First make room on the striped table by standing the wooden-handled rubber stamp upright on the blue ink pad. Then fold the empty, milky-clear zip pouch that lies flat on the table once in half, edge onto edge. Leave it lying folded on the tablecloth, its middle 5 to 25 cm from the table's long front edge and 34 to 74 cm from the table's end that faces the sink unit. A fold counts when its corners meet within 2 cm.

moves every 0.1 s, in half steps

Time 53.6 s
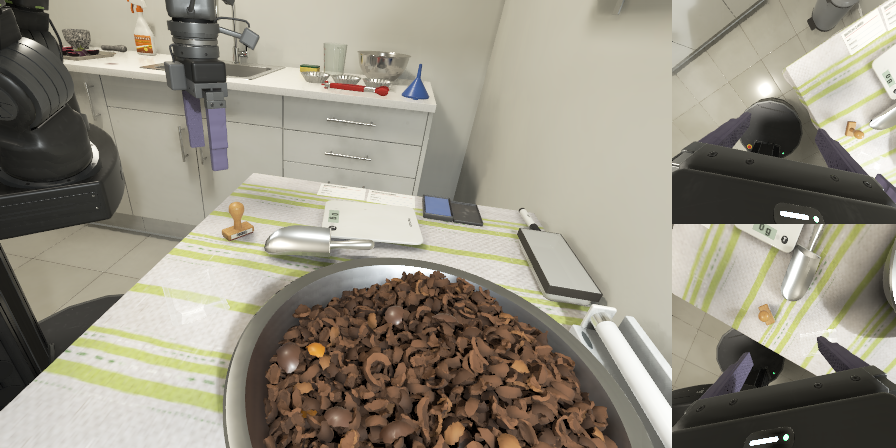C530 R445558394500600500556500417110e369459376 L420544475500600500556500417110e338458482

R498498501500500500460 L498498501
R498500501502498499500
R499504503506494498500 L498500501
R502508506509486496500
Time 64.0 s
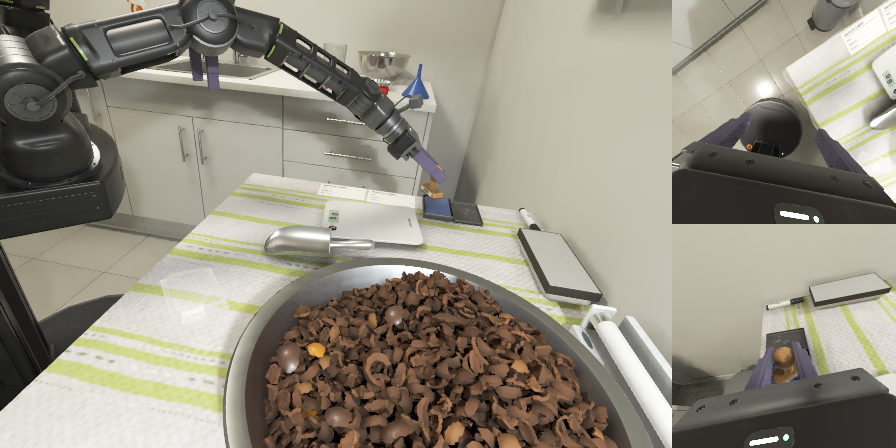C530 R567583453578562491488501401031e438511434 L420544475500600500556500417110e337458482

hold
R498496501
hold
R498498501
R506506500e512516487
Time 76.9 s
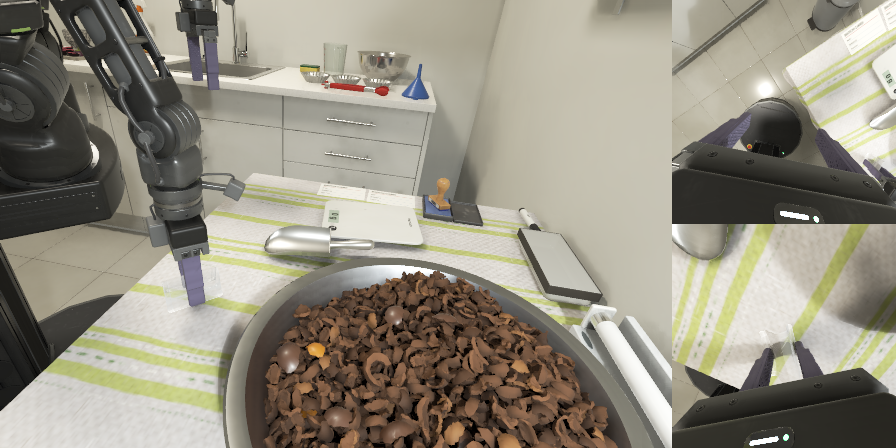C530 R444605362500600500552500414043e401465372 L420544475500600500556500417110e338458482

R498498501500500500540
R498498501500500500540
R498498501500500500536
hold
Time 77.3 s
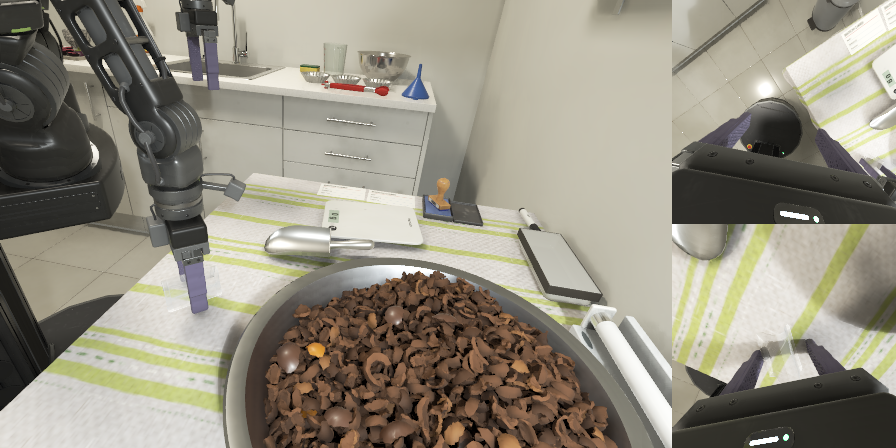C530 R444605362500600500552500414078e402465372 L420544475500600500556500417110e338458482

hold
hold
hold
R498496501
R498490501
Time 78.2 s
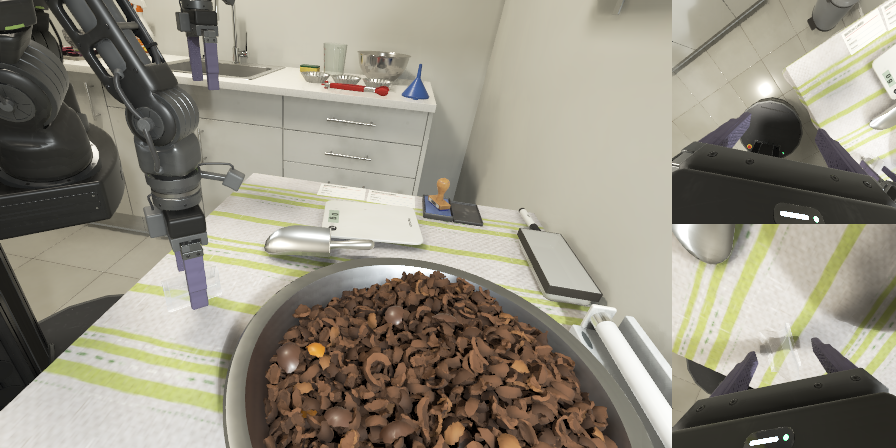C530 R444601362500600500552500414092e396463370 L420544475500600500556500417110e338458482

R498488501
R498494501
hold
hold
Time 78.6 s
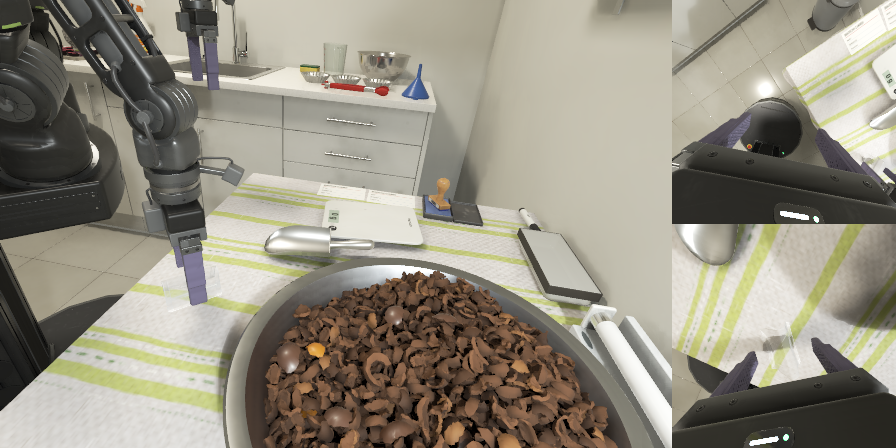C530 R444599362500600500552500414092e394463369 L420544475500600500556500417110e338458482

R500498500500500500460
R499498498500500500460
R499496498500500500460
R498494501
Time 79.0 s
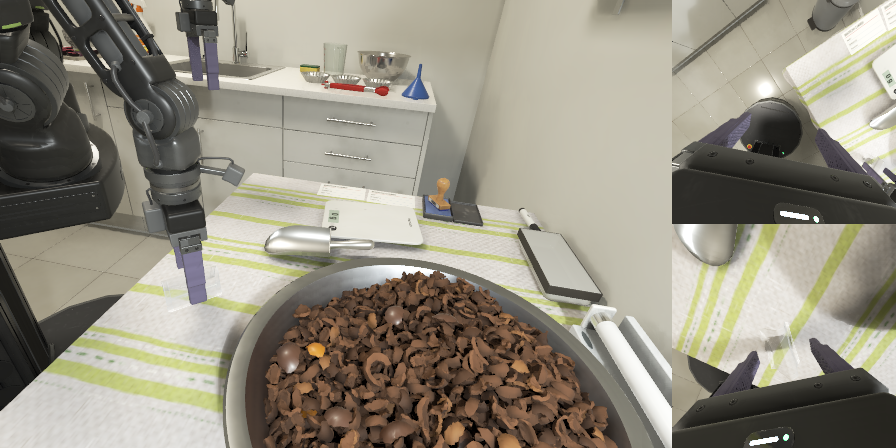C530 R444599361500600500551500414081e394463369 L420544475500600500556500417110e338458482

R498490501500500500460
R498490501500500500460
R498494501499500498460
R498498501499500498460
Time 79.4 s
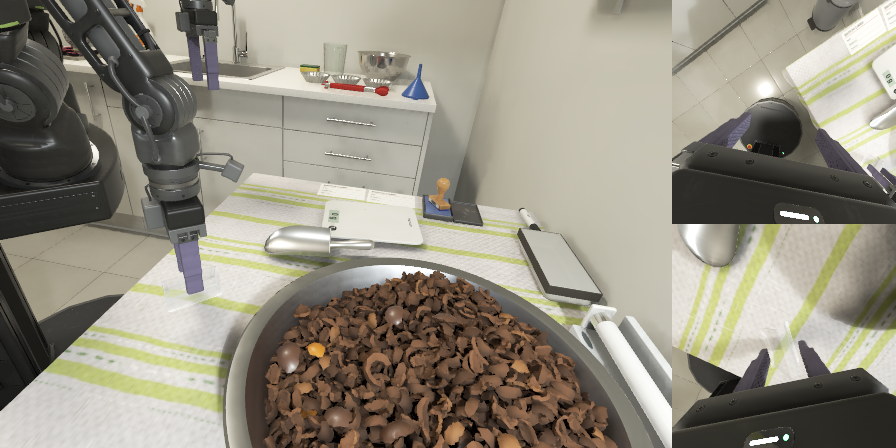C530 R444598361500600500552500414045e392463369 L420544475500600500556500417110e338458482

R498498501500500500460
R498498501500500500460
hold
hold
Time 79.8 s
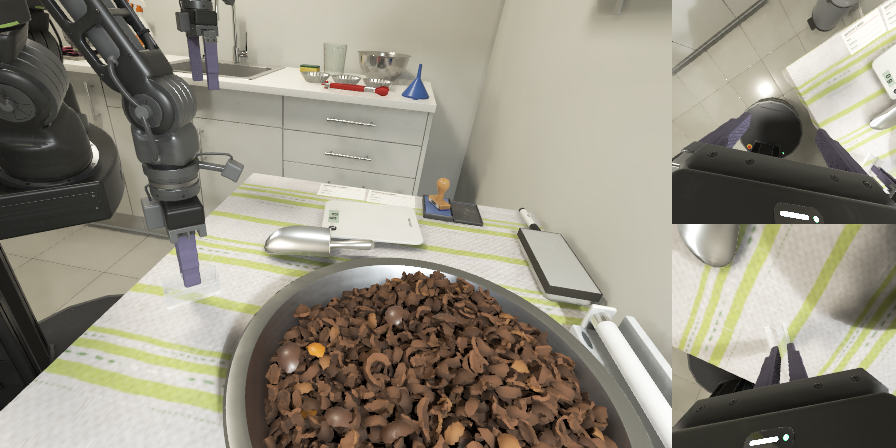C530 R444598361500600500552500414010e392463369 L420544475500600500556500417110e338458482

hold
hold
hold
R495498504506500504500
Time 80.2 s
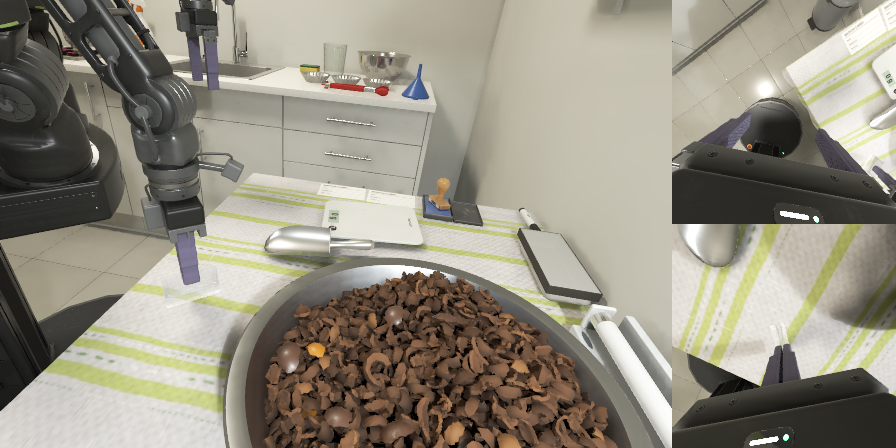C530 R444598361500600501552501414002e392463369 L420544475500600500556500417110e338458482

R492496507514500510500
R492494512522500513500
R492492514528500517500
R495496508527500515500
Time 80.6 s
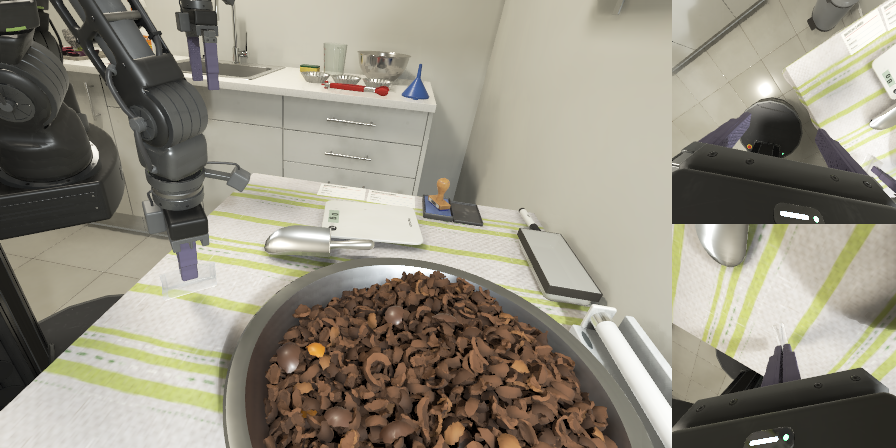C530 R443597364488598519550522416002e399464370 L420544475500600500556500417110e338458482

R499500503522500513500
R505508492516500509500
R511516483511500506500
R511518479
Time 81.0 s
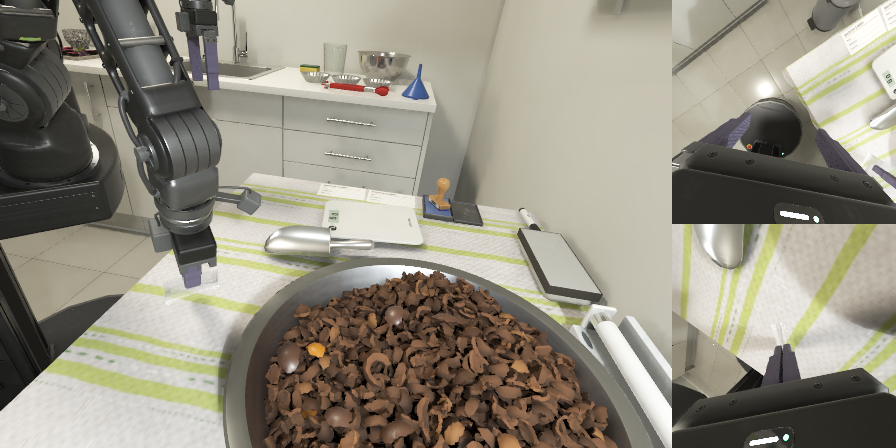C530 R445599361482594530548535420002e412469373 L420544475500600500556500417110e338458482

R510518477
R509514479499500498500
R506510487
R502504495
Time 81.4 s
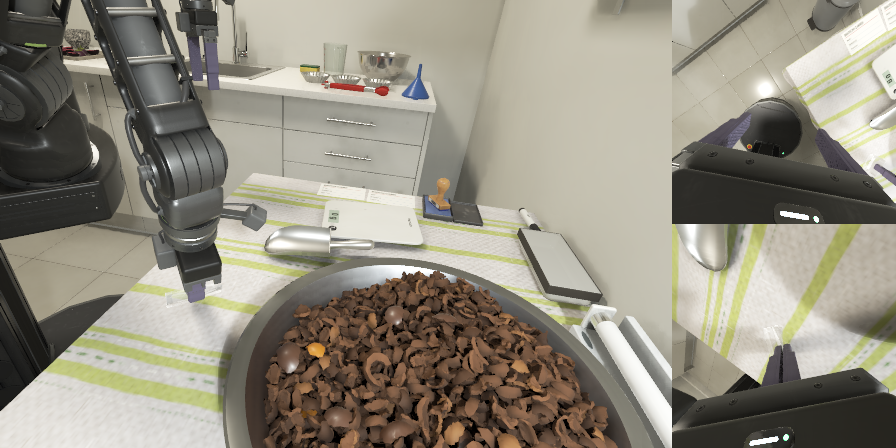C530 R447602358482594530548535420002e418473373 L420544475500600500556500417110e338458482

R499500498
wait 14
R498498501500500500540
R498498501500500500540
R498498501500500500540
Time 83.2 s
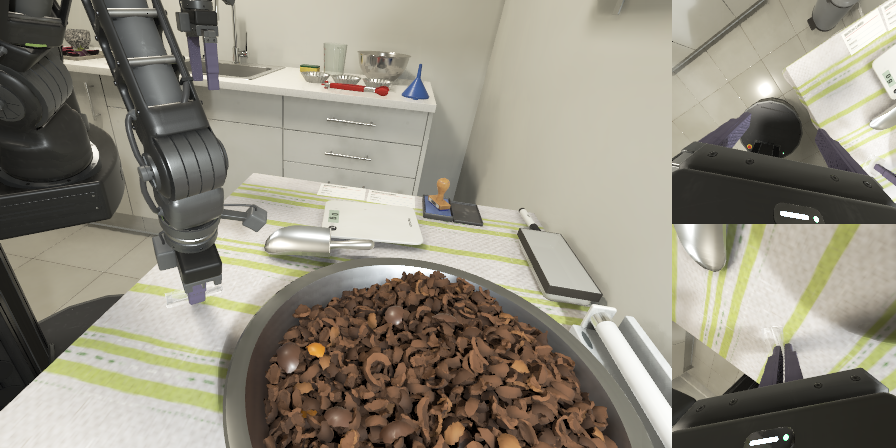C530 R447602357482594529548534420010e418473373 L420544475500600500556500417110e338458482

R498498501500500500540
R498498501500500500540
R498498501500500500539
hold
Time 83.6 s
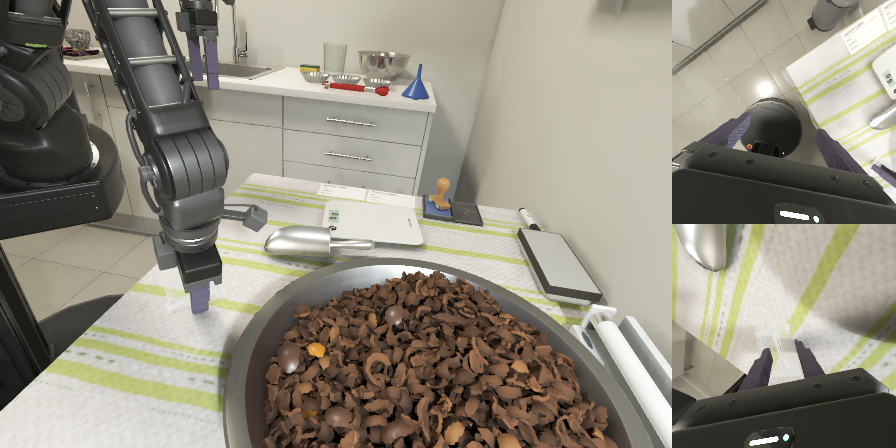C530 R447602357482594529548535420046e418473373 L420544475500600500556500417110e338458482

hold
hold
hold
R497494499497500497500
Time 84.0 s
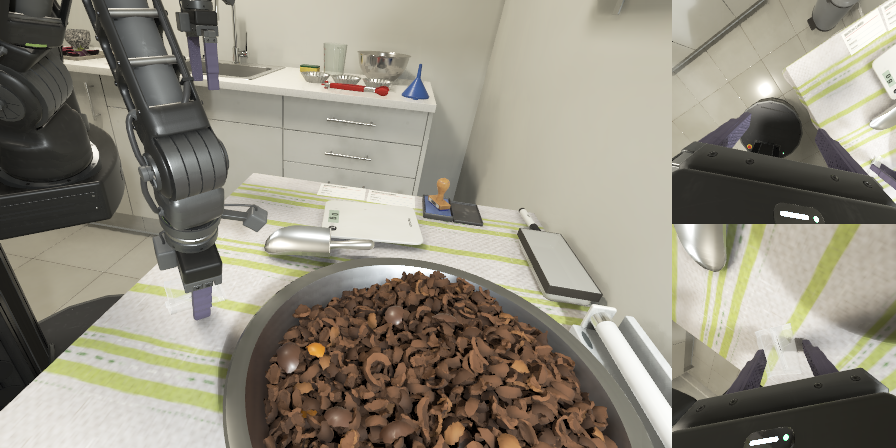C530 R447602357482594529548534419062e418473373 L420544475500600500556500417110e338458482

R499488498492500495500
R499478498486500490500
R499470498478500487500
R497464499475500486500
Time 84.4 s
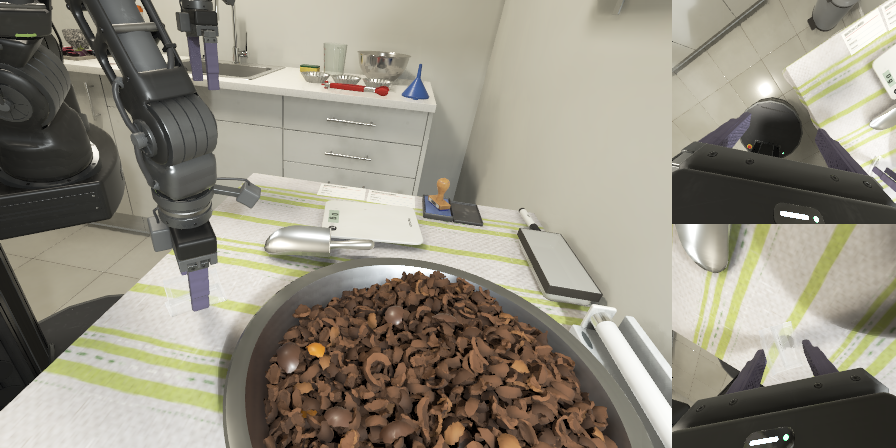C530 R447597357490598516551519416062e408467373 L420544475500600500556500417110e338458482

R497464499475500484500
R499468498477500485500
R502474499483500489500
R501484497487512494500e466500485
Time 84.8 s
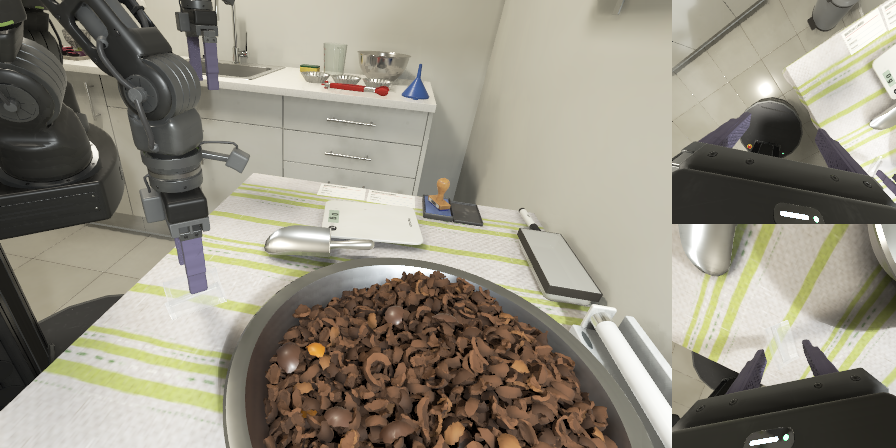C530 R447591356500600502550501414062e390463367 L420544475500600500556500417110e338458482

R497494499493536498500e486500492
R498498501500562500500
R498498501501586502500
R498498501500598500500
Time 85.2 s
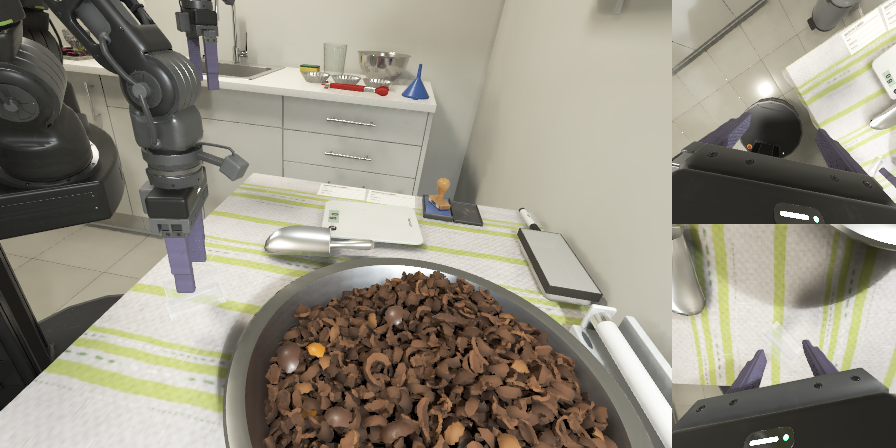C530 R447591356500600500500500400062e389463367 L420544475500600500556500417110e338458482

R498498501500602500500
R496498501500602500500
R498500501500602500500
R498500501500590500500
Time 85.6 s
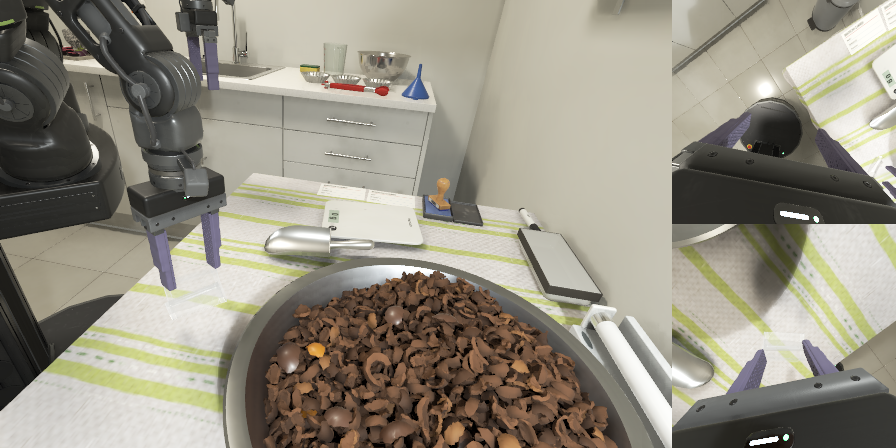C530 R447591356500600500430500429062e389462368 L420544475500600500556500417110e338458482

R498498501500566500500
R498498501500540500500
hold
R498498501499504498500
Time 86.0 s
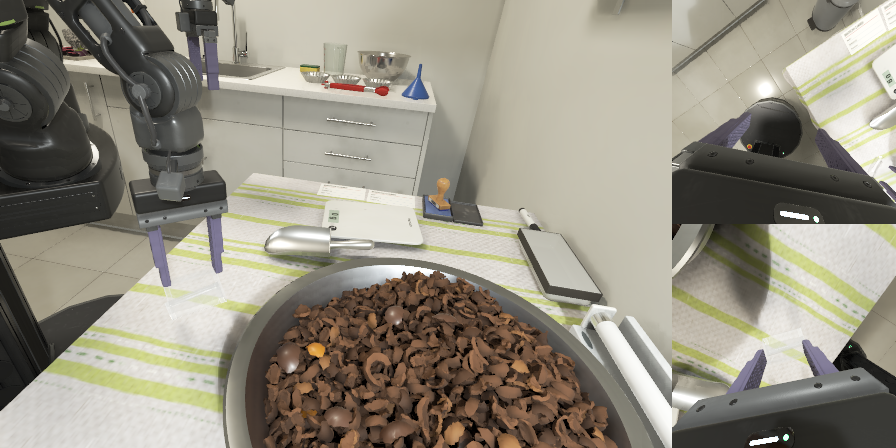C530 R447591356500600500414500448062e390462368 L420544475500600500556500417110e338458482

hold
hold
hold
R495506504500498500496
